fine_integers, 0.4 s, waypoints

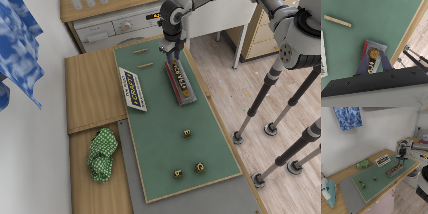R 582 -265 937, 0 0 -100, -86 -51 0, 32. Base. Camera 760 387 1624, -7 -53 -84, -96 26 -8
58199,-26533,93717,27260,-15596,59,3190,0,0,0

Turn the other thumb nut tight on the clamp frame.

58320,-26621,92777,27265,-15591,59,3189,-1,3,0
